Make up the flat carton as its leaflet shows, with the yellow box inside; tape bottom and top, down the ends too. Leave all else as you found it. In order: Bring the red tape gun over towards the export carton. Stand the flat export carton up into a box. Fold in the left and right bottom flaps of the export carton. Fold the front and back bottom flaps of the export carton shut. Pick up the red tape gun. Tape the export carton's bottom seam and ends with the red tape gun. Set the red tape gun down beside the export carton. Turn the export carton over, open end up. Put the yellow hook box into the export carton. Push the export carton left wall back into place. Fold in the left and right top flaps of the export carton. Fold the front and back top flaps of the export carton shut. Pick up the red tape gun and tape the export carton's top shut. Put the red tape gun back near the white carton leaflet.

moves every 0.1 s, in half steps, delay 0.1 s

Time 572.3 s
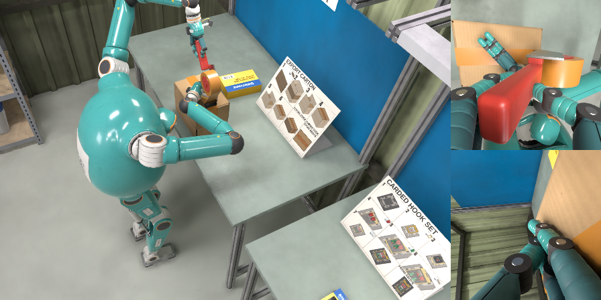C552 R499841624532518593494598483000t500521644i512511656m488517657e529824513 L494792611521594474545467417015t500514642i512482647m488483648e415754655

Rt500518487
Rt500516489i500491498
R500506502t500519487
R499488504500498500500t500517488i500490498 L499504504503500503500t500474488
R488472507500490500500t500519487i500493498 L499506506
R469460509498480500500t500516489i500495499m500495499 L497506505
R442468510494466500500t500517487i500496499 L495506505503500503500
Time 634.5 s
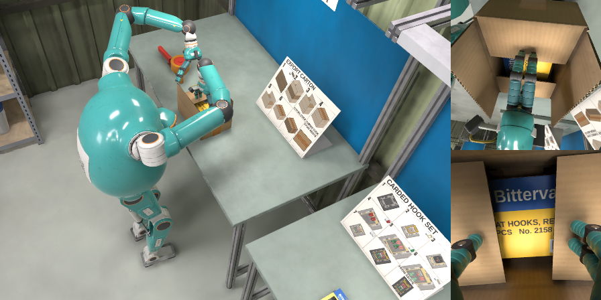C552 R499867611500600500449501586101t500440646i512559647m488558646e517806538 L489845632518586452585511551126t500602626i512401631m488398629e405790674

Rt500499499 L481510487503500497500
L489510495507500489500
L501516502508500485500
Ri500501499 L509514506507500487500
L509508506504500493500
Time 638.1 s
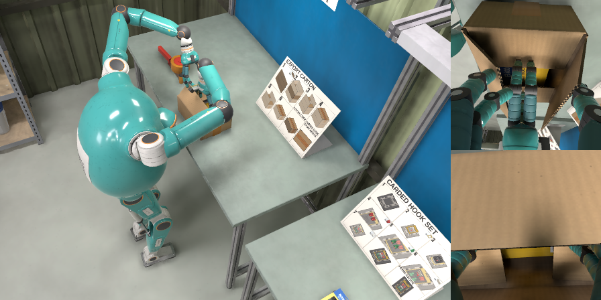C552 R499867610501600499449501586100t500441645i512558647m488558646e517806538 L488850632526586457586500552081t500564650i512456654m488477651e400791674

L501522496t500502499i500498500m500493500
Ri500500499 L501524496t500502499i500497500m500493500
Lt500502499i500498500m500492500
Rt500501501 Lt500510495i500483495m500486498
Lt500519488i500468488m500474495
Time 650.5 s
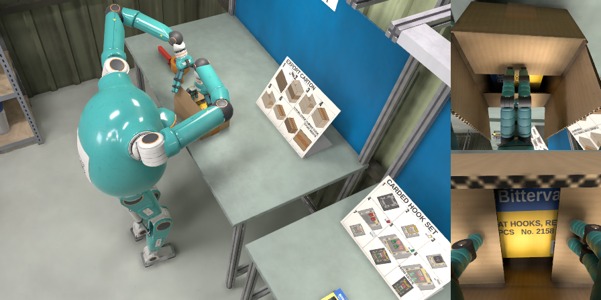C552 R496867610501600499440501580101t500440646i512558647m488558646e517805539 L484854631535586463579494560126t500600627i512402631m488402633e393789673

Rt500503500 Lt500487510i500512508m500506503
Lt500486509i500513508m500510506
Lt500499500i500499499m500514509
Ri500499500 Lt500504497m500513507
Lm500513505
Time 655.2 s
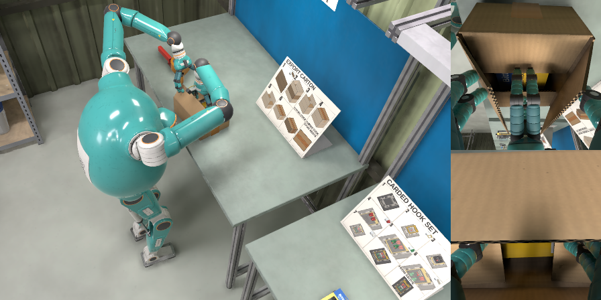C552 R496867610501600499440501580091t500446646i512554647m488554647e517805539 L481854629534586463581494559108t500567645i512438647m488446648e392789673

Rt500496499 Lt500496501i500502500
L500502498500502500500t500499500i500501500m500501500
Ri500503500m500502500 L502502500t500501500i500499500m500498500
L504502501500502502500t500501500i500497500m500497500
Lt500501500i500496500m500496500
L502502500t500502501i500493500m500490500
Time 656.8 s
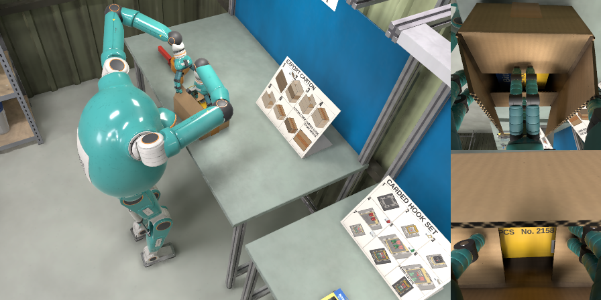C552 R496867610501600499440501580096t500443645i512556647m488557647e517805539 L482854629533586462581494558126t500577644i512429646m488435647e392789673

Lt500470508i500525505m500518504
Lt500458507i500534505m500530504
Lt500464504i500530504m500526502
L500502498498500500500t500472500i500526500m500518499
Lt500484497i500520498m500508498
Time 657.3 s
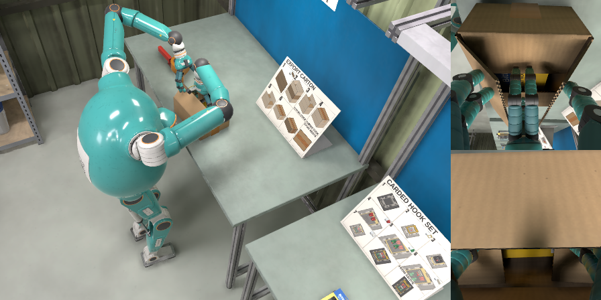C552 R496867610501600499440501580097t500443645i512556647m488557647e517805539 L482854629533586462581495558077t500547652i512448651m488460650e392789673

Lt500487494i500522495m500508496
Lt500490494m500507496
R500496500 L501502502i500520496m500506497
R498478500 Lt500495497i500513498m500502499
R498452500 Lt500501499i500508499m500497501
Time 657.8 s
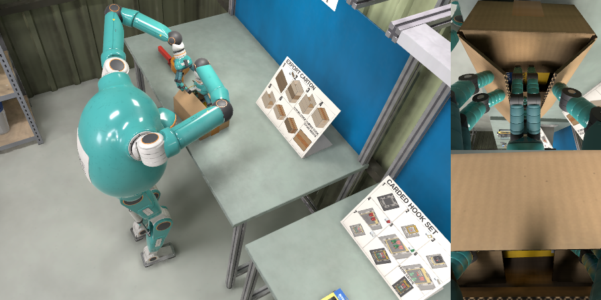C552 R496865610501600499440501580097t500443645i512556647m488557647e517804539 L482854628533586461581495558060t500539646i512456647m488469646e392789673

R500426498502500500500t500498500i500502500m500501500 Lt500503500i500506500m500495501
R502414500507492498500
R506426508514476493500 Lm500499500
R513448514526454488500
R520470519536432480500e530488452
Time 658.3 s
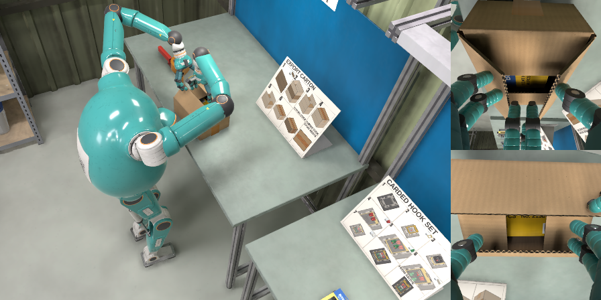C552 R496847611504600508430497571100t500441645i512558647m488558647e519795535 L482853628533586461581495558066t500543646i512455647m488465646e392789673

R520484519542420471500 Lt500501500i500507500m500499500
R516486520542418463500 Lt500502500i500506500m500498500
R512484519540420454500 Li500505500
R510484519540424448500 Li500506500
R506488516537428441500 Lt500496500i500509500m500501500
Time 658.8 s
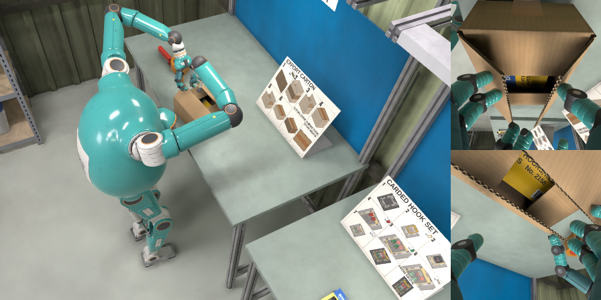C552 R501841617514585551401513505100t500441645i512558647m488558647e528797519 L482853628533586461581495558070t500546645i512454647m488464646e392789673

R499488512535434432500
R492486508535440426500
R488486507533446424500 Lm500501500
R486488505534454420500
R483488504533462416500
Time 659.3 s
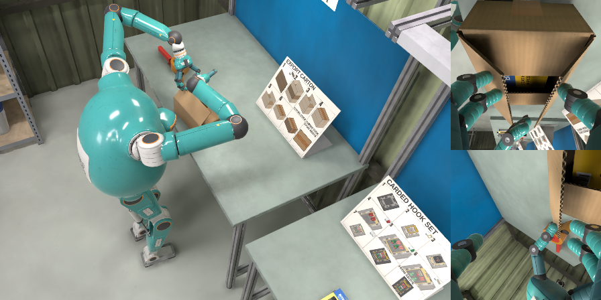C552 R500837620520554582435570470100t500441645i512558647m488558647e531799511 L482853628533586461581495558069t500546645i512454647m488464646e392789673

R481488501529470423500
R485490501523478442500
R492496500515488465500
hold
R500500502
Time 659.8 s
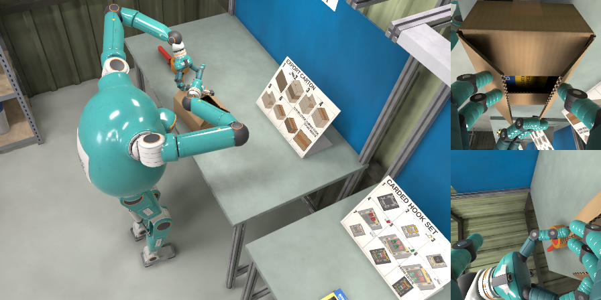C552 R495833620519520596496598481100t500441645i512558647m488558647e532807509 L482853628533586461581495558069t500546645i512454647m488465647e392789673

R501500502500500500500
Lt500497500
Rt500504502i500498501m500498501
Rt500525507i500492504m500489505
Rt500551506i500470508m500468508
Rt500570496i500458508m500463508
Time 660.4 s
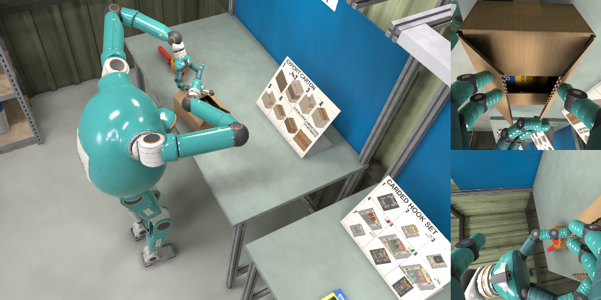C552 R495833621519519596497598481091t500448648i512556648m488555648e532807509 L482853628533586461581495558069t500546645i512454647m488465647e392789673

Rt500576477i500460504m500466504
Rt500550479i500477500
Ri500493500m500490500
Rt500519486m500492499
Rt500517488
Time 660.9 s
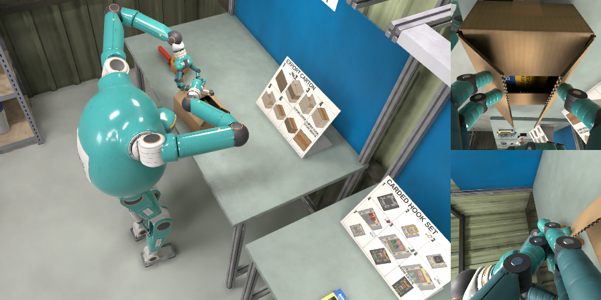C552 R495833621519519596497598481000t500522643i512525658m488525658e532807509 L482853628533586461581495558069t500546645i512454647m488465647e392789673

R502502500i500491499 L501508504500500502500t500498500i500505500
R501508502500502500500t500517487 L501510504499500504500t500499500i500501500
R503514503t500516489 L501514504499502506500t500501500i500499500m500499500
R505518503500502500500t500517487i500492499 L501518504496502507500
R505518503500502500500t500515489 L501520504496500509500
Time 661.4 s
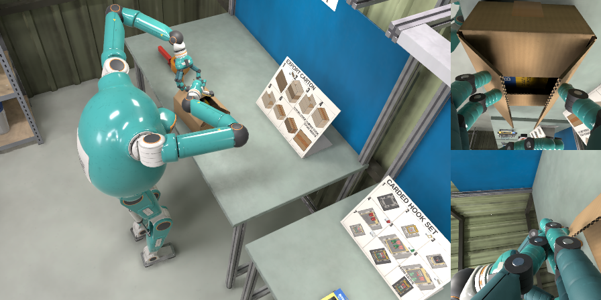C552 R496835621520519596496598481000t500523642i512526658m488525657e532808509 L482854629531586460582498558072t500547645i512452647m488464646e393789673

R501518502500502500500t500516488i500491499m500490499 L500522502496500507500
R500518500500502500500t500515489i500490499 L500522502497500505500i500502500
R500520500t500517488 L498524501t500498500m500501500
R500518500t500515489 L498524501499502506500
R500516500t500516488 L498522501t500498501i500503501m500502500
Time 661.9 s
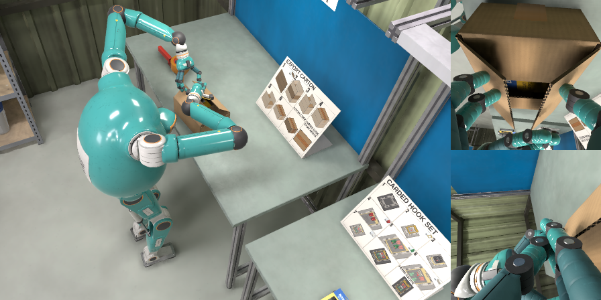C552 R496840621522519596496598481000t500524642i512526658m488526657e531812510 L482857629527586457582503558073t500547645i512451646m488463646e396791674

R500512500t500514490i500490499 L498520501499500504500i500504501
Rt500516488 Lt500499501
R500500502t500514490 Li500505501
Rt500516488 Li500505501
Rt500514490 Li500506501
Rt500516488
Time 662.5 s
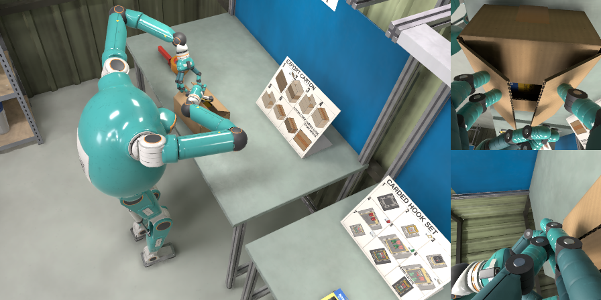C552 R496842621522519596496598481000t500524642i512526658m488526657e531815510 L482858629526586456582505557071t500546645i512452647m488464646e397791674

Rt500514490
R501500504t500516488 Lt500501500i500506501
Rt500514490 Li500507501
R501500502t500516488
Rt500514490
Rt500516488 Li500507501m500499500
Rt500514490
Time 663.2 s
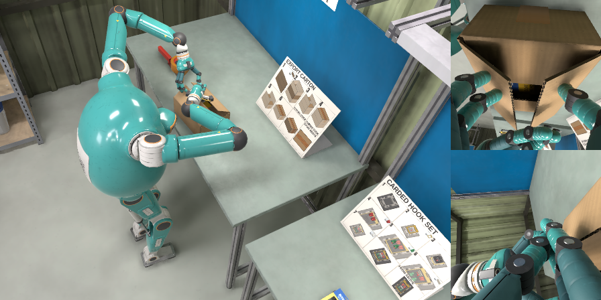C552 R496842621522519596496598481000t500524642i512526658m488526657e531815510 L482858629525586456582505557071t500546645i512452647m488464646e397791674

R500508500t500516488
R500516500t500514490 Li500508501
R502522500t500516488
R502524499t500514490 Lt500501501
R504524501t500516489
R505522505t500514490
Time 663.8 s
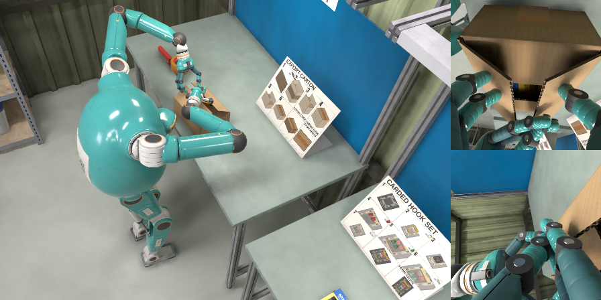C552 R496846621522519596496598481000t500524642i512526658m488526657e531818510 L482858629525586456582505557071t500546645i512453647m488464646e397791674

R506520508t500513491
R510520511t500513490 Lt500498500i500503500m500502500
R512524511t500514490m500489499 Lt500494500m500504500
R510524511t500516488m500488498
R506522508t500515489m500486498
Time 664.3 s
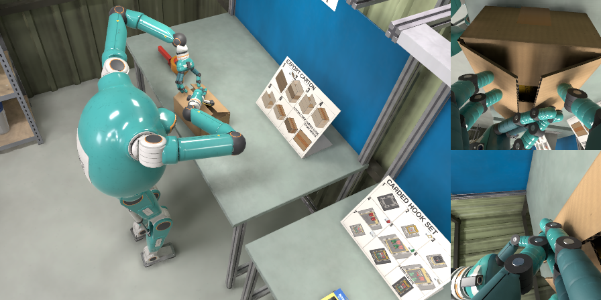C552 R497851622521519596496598481000t500523642i512525658m488523658e530822510 L482859629525586456582506557066t500544646i512455647m488466646e397792674

R505520505t500517488i500490499m500485498 Lt500500499i500500499m500501500
R503518505t500515489m500483497 Lt500499499i500503499m500492500
Rt500517488i500489499m500481496 Lt500503500i500501500m500489500
Rt500515490i500488499m500478495
Rt500517488i500489499m500479496
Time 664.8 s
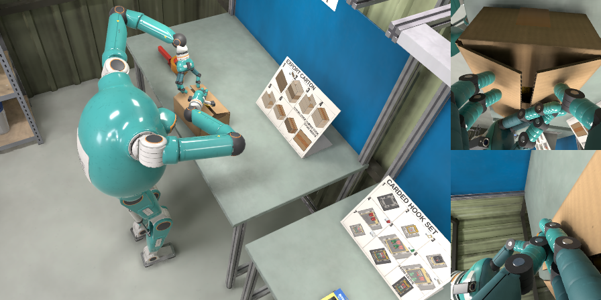C552 R498853623521520596496598481000t500523643i512525658m488521657e530823511 L482859629525586456582505557068t500543645i512457647m488460647e397792674

Rt500516489i500493499m500477495 Lt500503500i500498500m500496500
Rt500517488i500490499m500476494 L498494508500500498500t500511500i500489500m500489500
R501508502t500516489i500493499m500475494 L494484517503500497500t500516500i500483500m500484500
R501512504t500517488i500491499m500473493 L487474528503500497500
R501516504t500516489i500489499m500472493 L481464534503500495500
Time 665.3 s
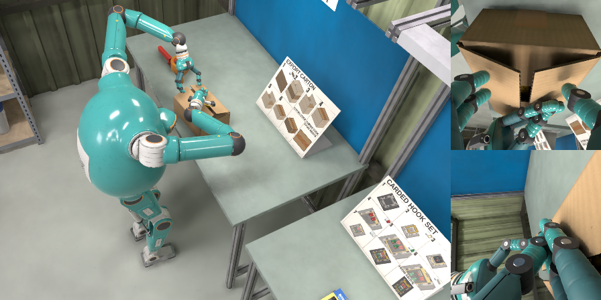C552 R498853624521520596496598481000t500522643i512525658m488519657e530823511 L481857631526586457582504558089t500554646i512447647m488448647e395791674

R499518504t500517488i500485498m500471492 L477454544m500497500
R499518504t500516489i500482497m500468490 L473446551500500498500
R499520504t500517488i500486498m500466489 L466450564502500500500t500501500
R497524503t500516489i500490498m500466489 L460460577503500503500
R497526505t500518487m500467489 L458484595505500503500
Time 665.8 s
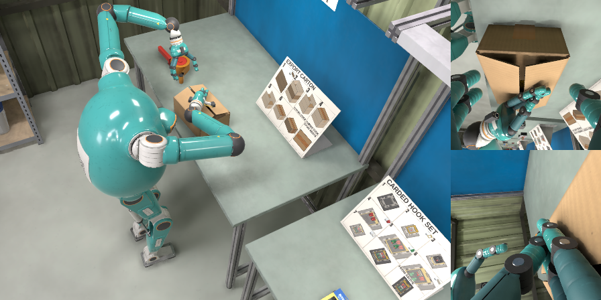C552 R498856624521520596496598481000t500521643i512522658m488515657e530825511 L474845644529587459582500558104t500561646i512440647m488440647e383786671

R499526506t500516489i500489498m500467488 L458506613507500506500
R499526504t500518487i500488498m500466488 L454518620509500506500
R498526501t500517488i500486498m500466487 L453518622509500506500
R498526501t500519487i500485497m500466487 L456518621509500506500
R496526501t500518488i500484497m500466486 L458522619509500506500
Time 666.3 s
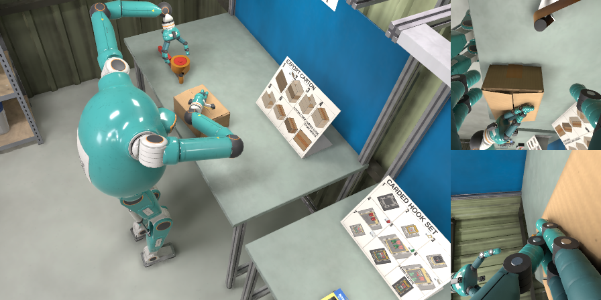C552 R498860625522520596497598481000t500520644i512520657m488512656e528829512 L460845677525591465582500558104t500561646i512440647m488440647e378786669

R498526500t500520486i500484497m500467487 L459532616510500509500
R498524500t500518488i500483496m500467487 L460544612510500509500
R498522501t500520486i500482495m500468487 L461556608509500506500e535518515
Rt500519487i500482495 L461564608509500504500
R498520501t500520486i500481495 L465568607509500504500
